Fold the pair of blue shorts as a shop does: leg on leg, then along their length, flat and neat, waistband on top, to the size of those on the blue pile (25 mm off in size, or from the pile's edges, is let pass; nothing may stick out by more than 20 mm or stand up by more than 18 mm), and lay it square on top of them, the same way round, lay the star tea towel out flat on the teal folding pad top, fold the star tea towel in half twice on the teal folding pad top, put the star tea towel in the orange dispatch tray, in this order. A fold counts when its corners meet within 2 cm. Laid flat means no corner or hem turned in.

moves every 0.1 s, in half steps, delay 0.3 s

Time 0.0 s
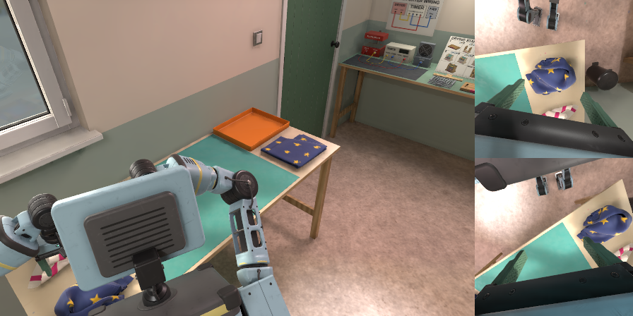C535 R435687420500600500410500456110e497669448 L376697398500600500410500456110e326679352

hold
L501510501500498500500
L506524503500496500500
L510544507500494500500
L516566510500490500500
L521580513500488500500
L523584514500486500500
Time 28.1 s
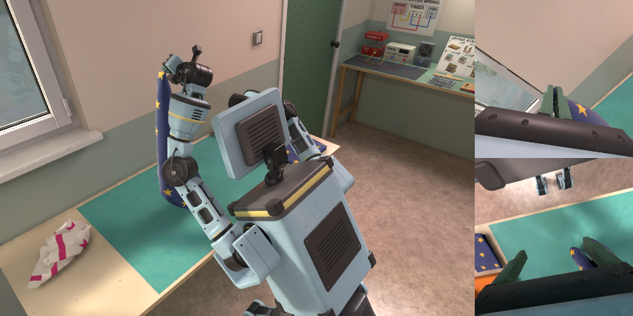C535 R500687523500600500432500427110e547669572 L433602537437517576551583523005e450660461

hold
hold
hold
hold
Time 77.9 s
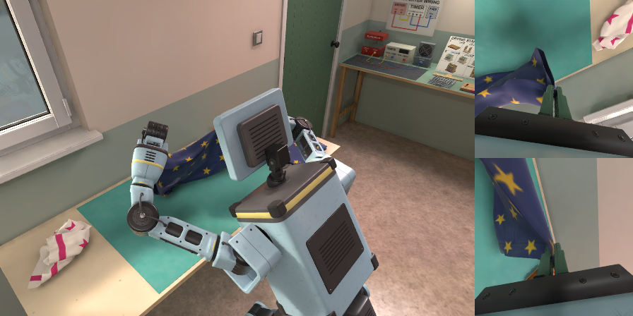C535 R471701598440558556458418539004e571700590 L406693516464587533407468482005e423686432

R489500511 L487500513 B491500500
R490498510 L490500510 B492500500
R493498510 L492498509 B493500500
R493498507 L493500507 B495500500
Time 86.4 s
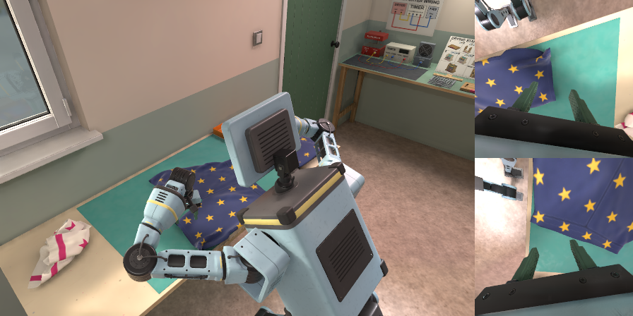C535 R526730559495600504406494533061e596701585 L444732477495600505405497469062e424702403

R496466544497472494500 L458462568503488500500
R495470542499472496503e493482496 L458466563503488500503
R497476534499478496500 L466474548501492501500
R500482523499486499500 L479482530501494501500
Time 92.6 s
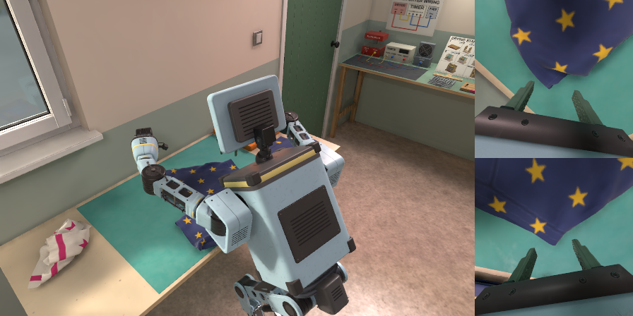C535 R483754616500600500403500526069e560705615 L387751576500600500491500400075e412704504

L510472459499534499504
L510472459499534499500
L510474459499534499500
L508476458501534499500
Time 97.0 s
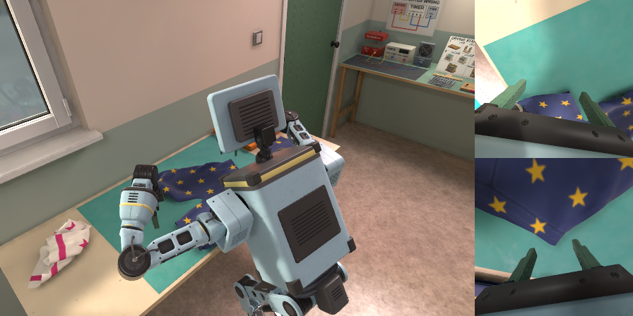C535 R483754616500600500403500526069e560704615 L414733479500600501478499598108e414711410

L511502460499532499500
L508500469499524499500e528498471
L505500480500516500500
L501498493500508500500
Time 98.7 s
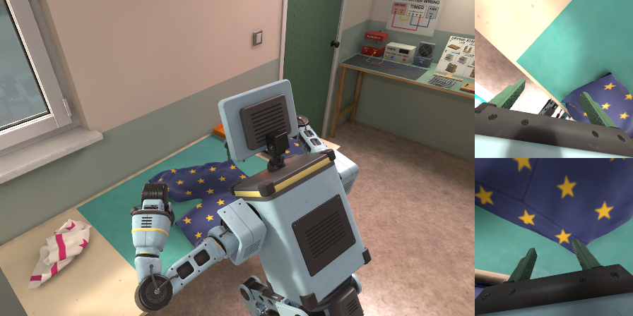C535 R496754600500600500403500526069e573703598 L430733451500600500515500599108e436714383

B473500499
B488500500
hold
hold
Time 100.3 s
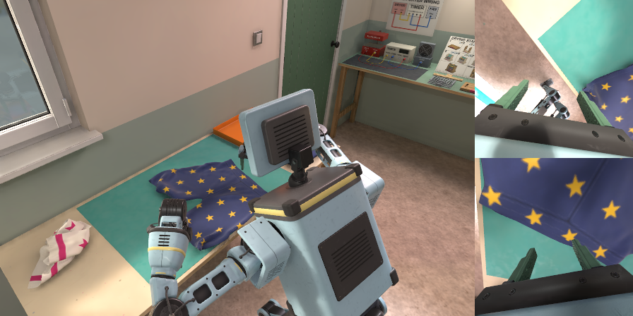C535 R511754580500600500403500526069e588703579 L446736438500600500504500600089e448713367

L509528559500468500488
L516528555500470500500
L523530551501470499487
L527528549501468501500
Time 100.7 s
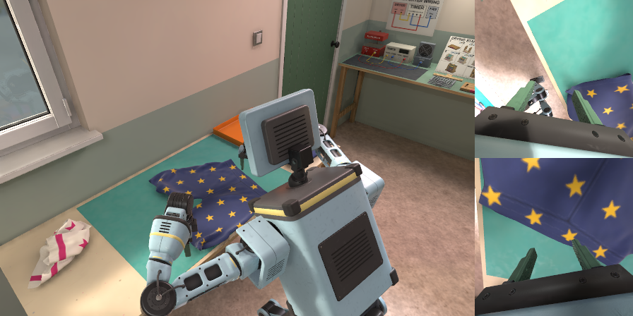C535 R511754581500600500403500526069e588703579 L449742451500600499480501598068e439711378

L532526548501468501486
L533526546500470500500
L530524544501470499495e482498552
L523520534501476499500
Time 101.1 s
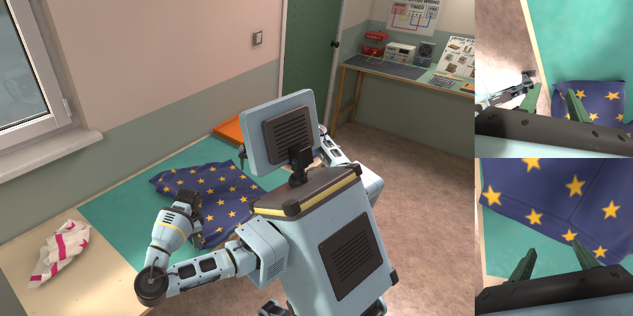C535 R511754580500600500403500526069e588703579 L453748463499600499458500591042e433711389

L514512523500484500500
L509506511
hold
L500500500
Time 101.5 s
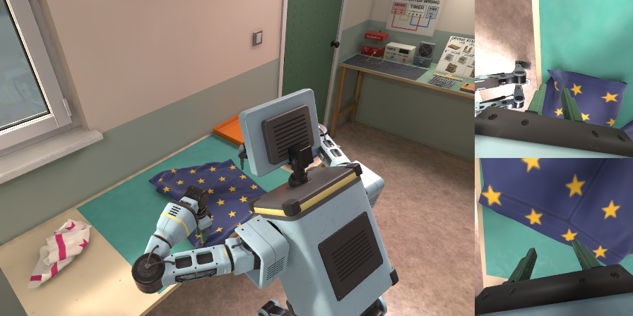C535 R511754581500600500403500526069e588703578 L459753471500600500442500581031e429711401

hold
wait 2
L499514507500508500488
L496528516501514501478
L496532518501518501500
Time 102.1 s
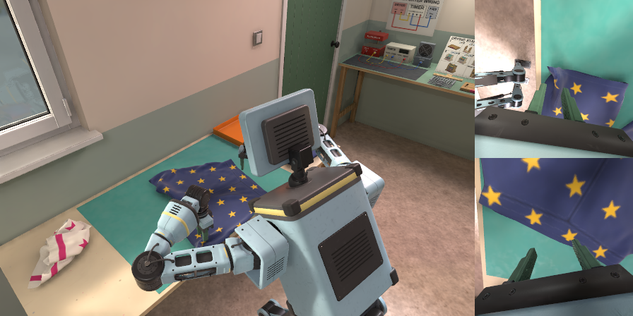C535 R511754581500600500403500526069e588703578 L460753472500600499440501580031e428711403

L497530517500518500485
L499528513501514499500
L499526507501510499500
L499524501500506500500
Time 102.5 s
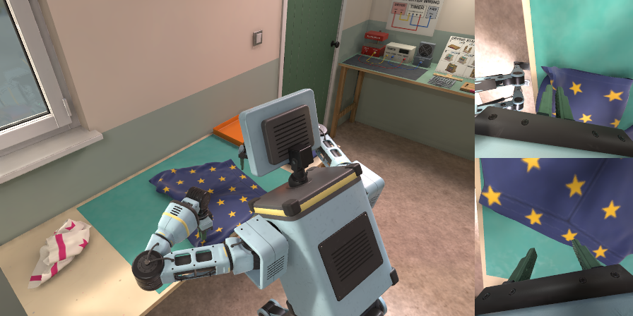C535 R511754581500600500403500526069e588703578 L459758474499600500447500585007e428713405

L501524499
L501522496
L500520492
L498512484
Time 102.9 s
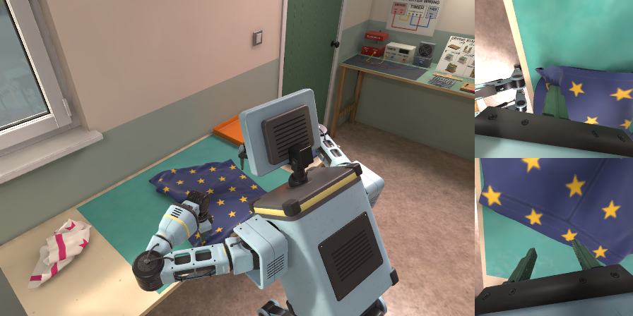C535 R511754581500600500403500526069e588703578 L459764476500600500454500589000e428715406

L497504475
L497500472
L496502473
L496504473
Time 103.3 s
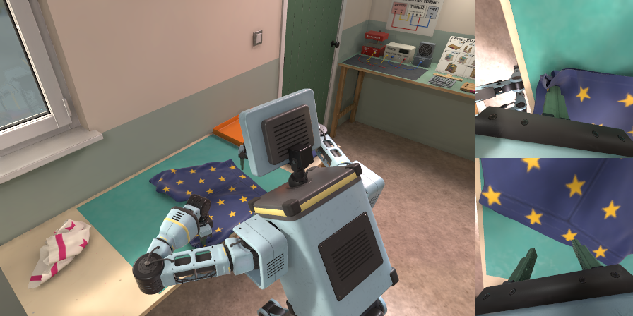C535 R511754581500600500404500526069e588703578 L459767474500600500454500589000e428716404

L497504472
L498502473
L497502475
L496502473
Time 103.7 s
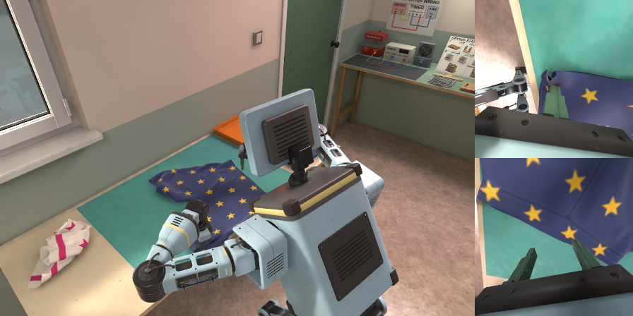C535 R511754581500600500404500526069e588703579 L458768469500600500455500589000e430716396

L494502472
L496502482
hold
hold
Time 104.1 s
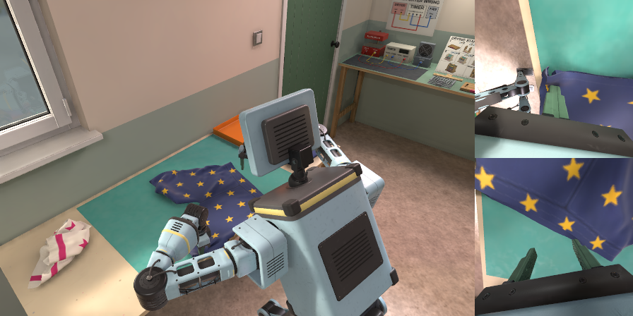C535 R511754581500600500404500526069e588703578 L457768463500600500454500589000e433715390

L499494501
L499486501
L496472504
L493462507500500500519
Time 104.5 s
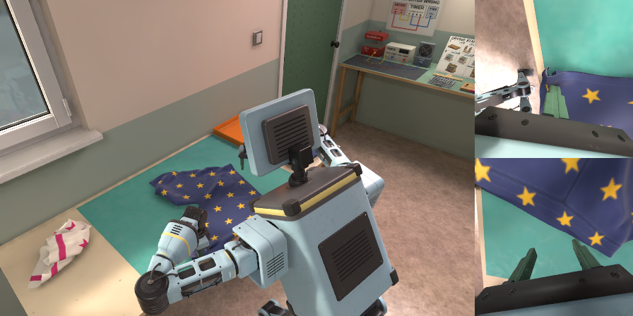C535 R511754581500600500404500526069e588703579 L457768461500600500455500589000e434715387

L494460511
L499462516500500500537
L500462520
L497466520500500500518
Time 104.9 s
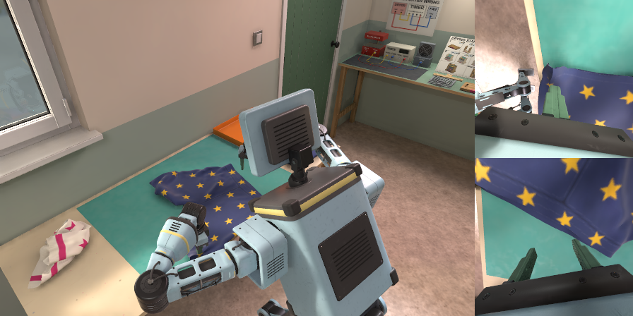C535 R511754581500600500403500526069e588703578 L456763461500600500454500589005e434714388

L497474517
L497484511
hold
L499498501
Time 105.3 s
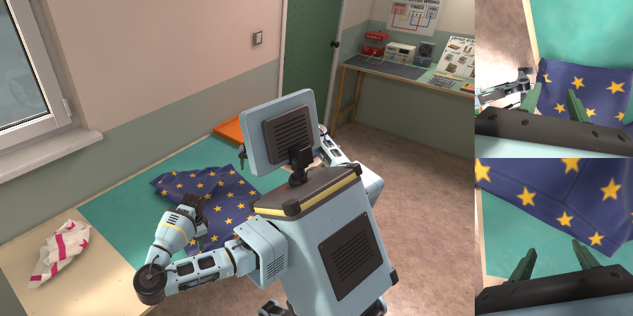C535 R511754581500600500403500526069e588703578 L456755465500600500455500589051e431713393

hold
hold
B504500500
B514501500
B529503501
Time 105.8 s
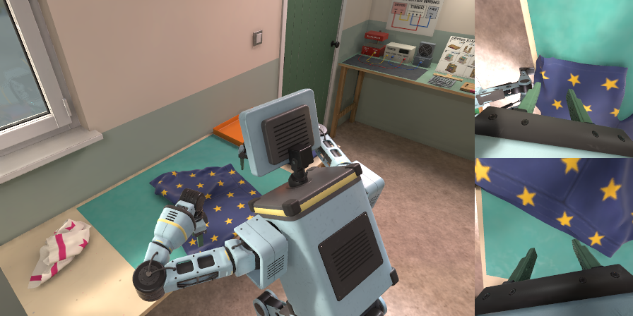C535 R511754581500600500403500526069e588703578 L455752467500600500455500589051e431712395

B543505502
B553506502
B559506502
B559506502
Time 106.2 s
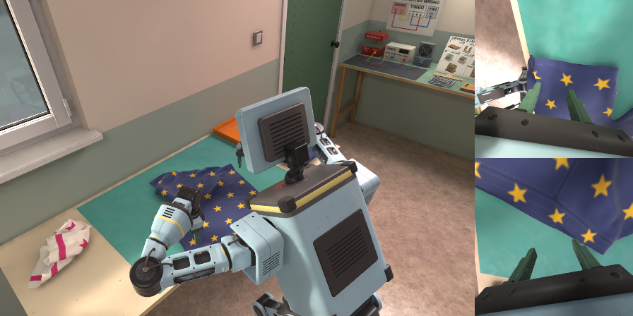C535 R506753586500600500403500526069e584703583 L450752472500600501454499589051e427712399

B555506502
B547505501
B535504501
B520503501
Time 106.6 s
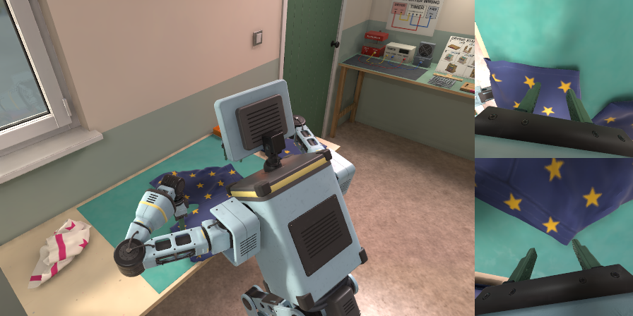C535 R488754605500600500403500525069e567703601 L432753490500600500454500589051e411712416

hold
hold
hold
hold
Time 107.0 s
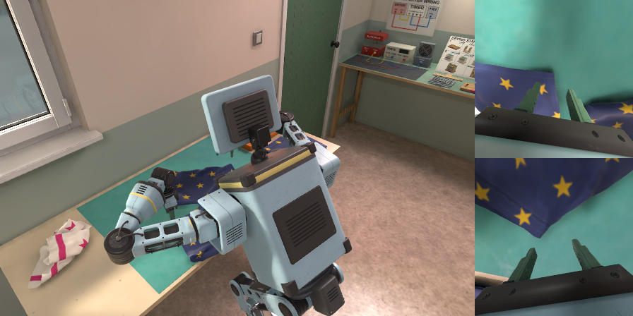C535 R478754614501600500403501525069e555703612 L423753500500600500454500589051e400712427

hold
L500500500
hold
hold
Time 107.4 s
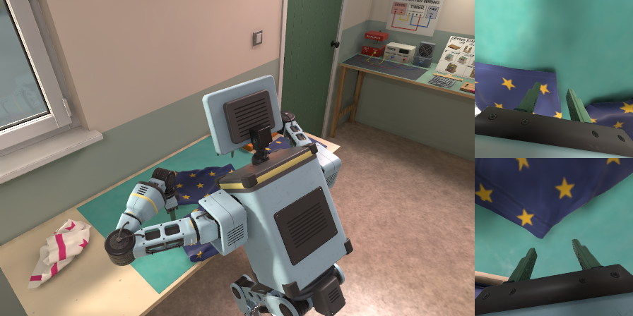C535 R478754613500600500403500525069e555703612 L424753499500600500454500589051e400712427

hold
R501500499500504500500 L496494513500498500500
R503500497500508500497 L492488526500496500500
R504500496500512500507 L485480550500494500500
R504502493500516500500 L478474568500492500500
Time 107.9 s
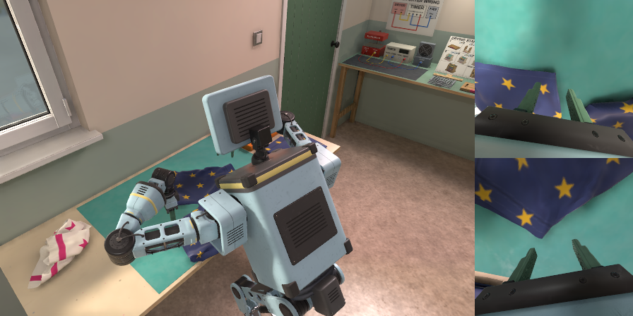C535 R478754613500600500403500525069e555703612 L424752499500600500454500589051e400712427

R506502491500520500500 L475470577500490500500
R506500491500520500496 L475472577500490500500
R507500493500520500500 L474472575500490500500
R507500493500520500497 L472470577501490501500e496482572
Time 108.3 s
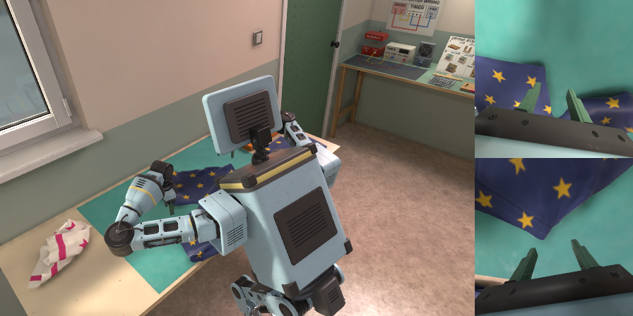C535 R479754612500600500406500533066e556703612 L420748509500600500450500586051e397712437

R508500491500518500500 L474466578501492501500e501464568
R508500494500518500500 L471468578500492503500
R504500496500520500500 L468482578501492501500e508478569
R501502496500520500496 L465502578500492500500
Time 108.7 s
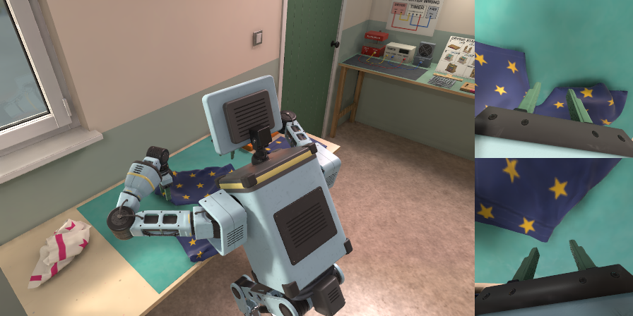C535 R481754611500600500412500547060e557703613 L414742525501600500443500582051e395710454

R500504497500518500500 L461514577500492500500
R500506500500518500500 L460520575501492501500
R499502499500520500500 L461520574501492501500
R500502497500520500496 L461520574501492501500e520498565
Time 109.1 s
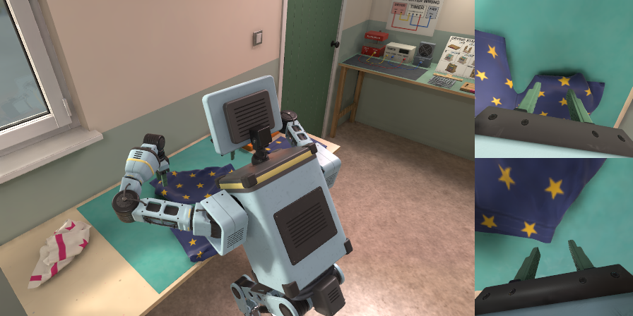C535 R482754610500600500420500559056e558703613 L408738542500600500439501579051e396705469

R501502496500518500500 L462518575501492501500
R501502499500518500500 L464516577501494501500
R501504499500518500500 L464520574500494500500
R500502497500520500500 L464524571501492501500
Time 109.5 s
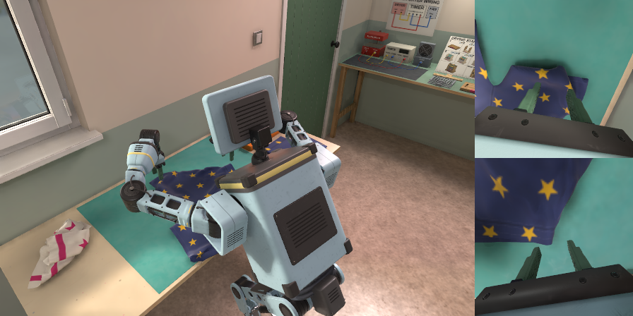C535 R482755609500600500429500570052e558703613 L399742558500600499434501575051e399705483

R501504496500522500500 L465542558501492501500
R503506494500522500503 L469560543501494501500
R501506496500518500500 L475556529501496501500
R501504496500512500500 L482538519
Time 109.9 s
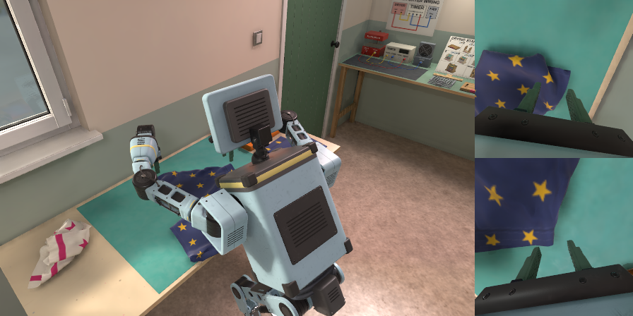C535 R482755609500600500440500580052e559703613 L391745574501600500430501571051e407705500

R501502499500506500495 L492520509
L497508503
hold
hold
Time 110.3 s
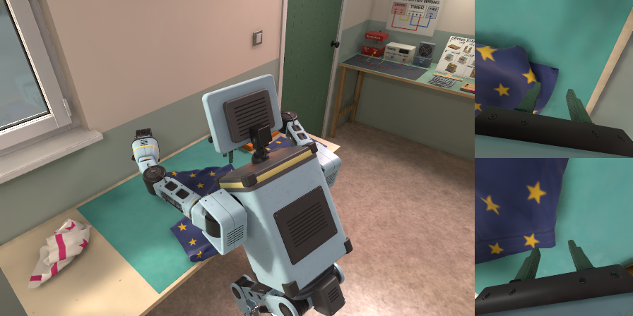C535 R482756608501600500451500587055e559703613 L386755580500600500427500569051e414709509

L500500500500498500500
hold
hold
R499506499499502501500 L499506501
R497512500497504500500 L496512501499500499500
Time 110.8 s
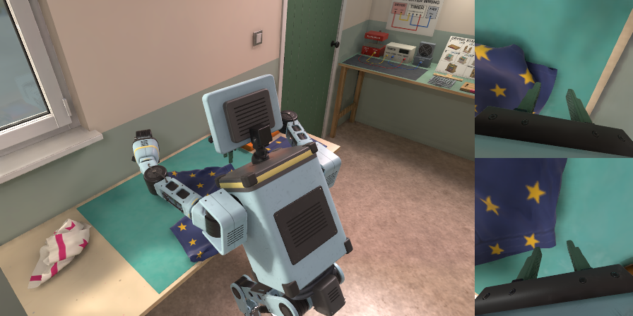C535 R482756608501600500452500587050e559703613 L386756581500600500427500568051e414710509

R497522503496508499500 L494520500496500496500
R496528504494510497500 L492528500496500496500
R494532506494510497500 L492532500496500496500
R494532506494510497500 L490530501496500496500e536514538
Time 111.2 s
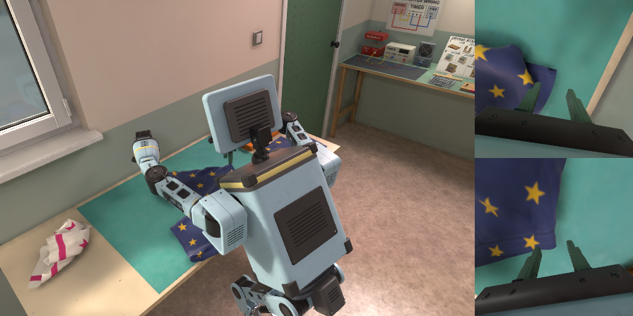C535 R482758608501600499453501588050e559704613 L385758581501600499427501568051e415710510

R496524504496508499500 L493524501496500496500
R500516503497504500500 L497516500
R500506500499502501500
hold
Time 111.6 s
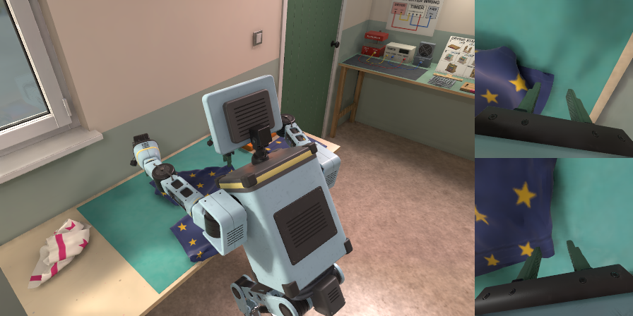C535 R481765609502600494460506592050e557708613 L383765581505600496427506568051e420712517

hold
hold
L500502500
R500502500 L500504500
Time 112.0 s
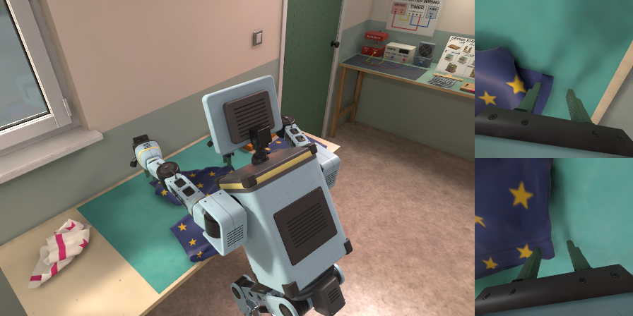C535 R481766609502600493462507592050e557710613 L383766581505600496427507568051e424713520

R500504500 L500504500
R500506500 L500504500
R500504500 L500504500
R500504500 L500504500
R500504500 L500504500
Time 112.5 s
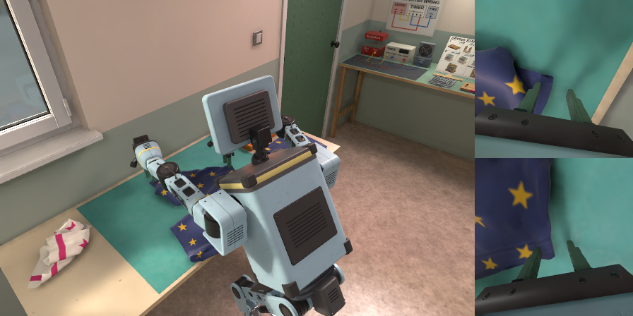C535 R481767609502600493462507592050e557710613 L383766581505600495427507568051e424713520

R500506500 L500506500
R500506500 L500506500
R500506500 L500504500
R500504500 L500504500
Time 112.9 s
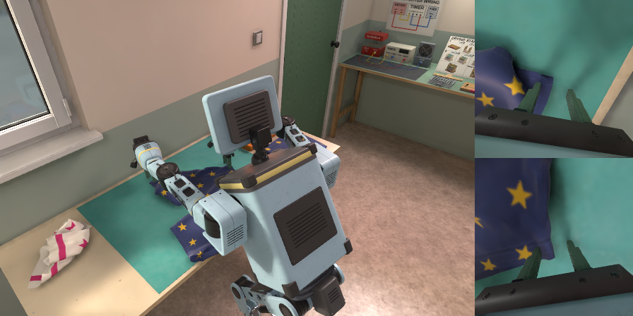C535 R481768609502600493462507592050e557710613 L383767581505600495427507568051e424714520

hold
hold
hold
R500502500 L500502500
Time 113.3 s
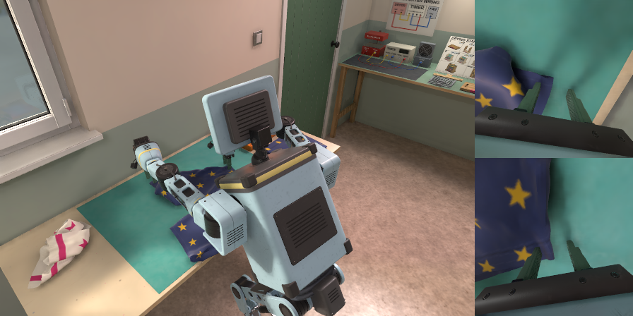C535 R481769609502600493462507592050e557711613 L383768581505600495427507568051e424714520

R500504500 L500504500
R500504500 L500504500
R500506500 L500504500
L500506500
L500508500
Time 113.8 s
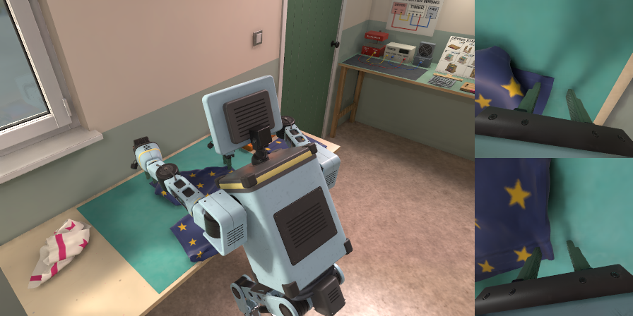C535 R481769609502600494462507592049e557711613 L383769581505600496427507568051e424715520

hold
hold
R501506499499500499494 L501506499499500499493
R503506494 L504506496
R503504491499500499492 L507506493499500499491
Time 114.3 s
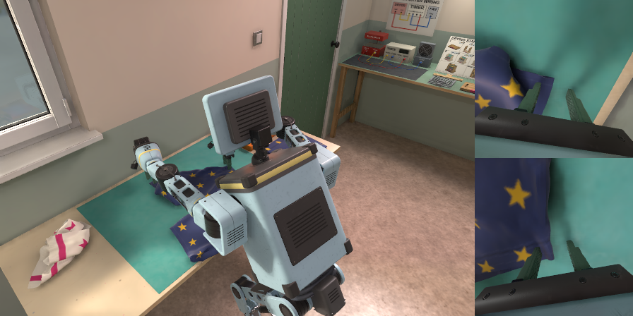C535 R481769609502600494462506592050e557711613 L383769581505600496427506568050e423715519

R504504490 L510506493
R503504491500500500493 L510504493499500499492
R504504493 L510504493
R504504493500500500493 L507504493499500499494
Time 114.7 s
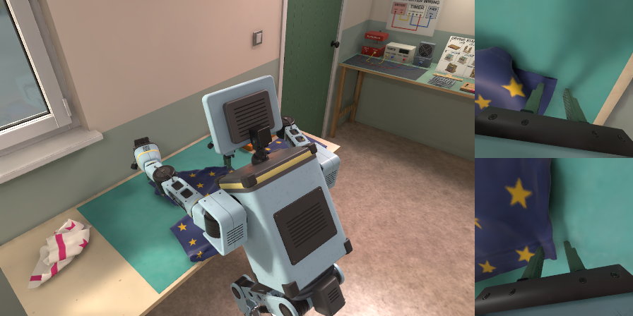C535 R481769608502600494462507592037e557711613 L383769581504600496427506568038e420716516

R504504493 L507504493
R503504494500500500493 L506504494499500499493
R504504493 L506504494
R503506494500500500493 L506504494500500500492
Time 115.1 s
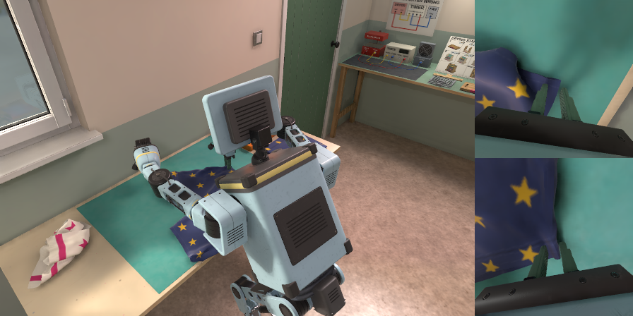C535 R482769606502600494461507592022e558711614 L385769579505600496427506568024e416717513

R503504491 L506504494
L503506494
L503506497
hold
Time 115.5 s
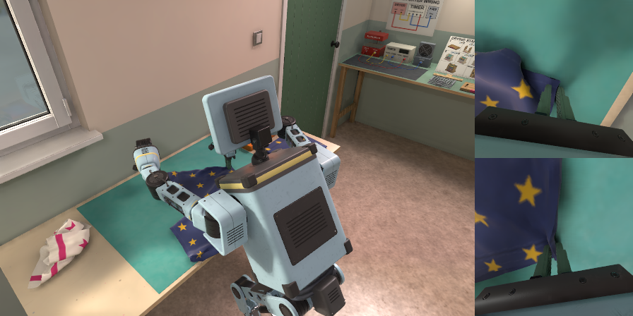C535 R482769605502600494462507592010e558711614 L386769578505600495427507568010e414717510

hold
R501506499499500499504 L500506500500500500503
hold
R501504499500500500497 L500504500499500499497
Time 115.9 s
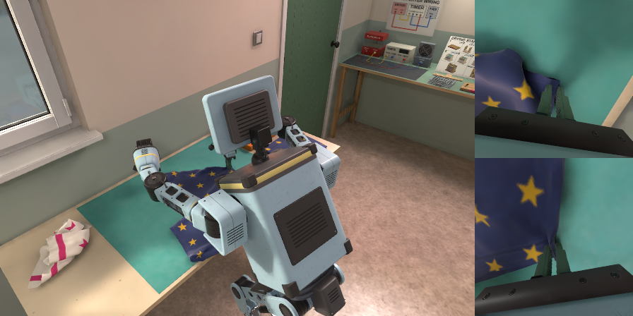C535 R483769604502600494461506592009e558711614 L387769578505600496427507568010e413718509

hold
hold
hold
hold
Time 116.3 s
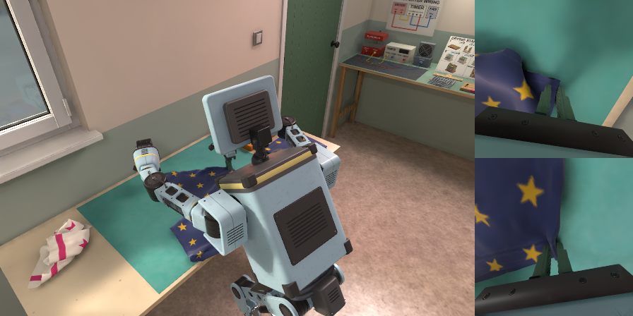C535 R483769604502600493461507592011e559711614 L387769578505600495427507568011e413718509

L500506500
R499506501
R499508501500500500497 L500508500500500500497
R500508500500500500506
R501508501500500500490
hold
L499510501500500500497
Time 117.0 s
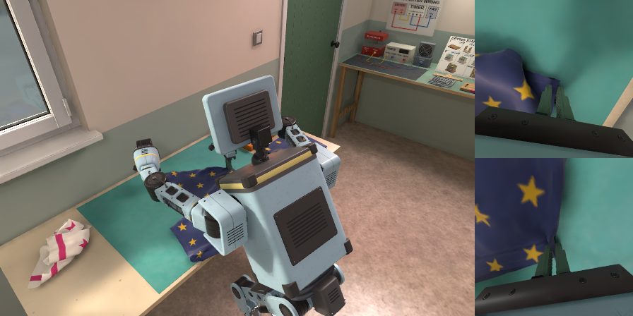C535 R483769604502600493461507592007e558711614 L387769577505600495427507568010e413718509

R500508500500500497505
R500510500500500497504 L500508500500500500497
R500508500500500500497
L499510501
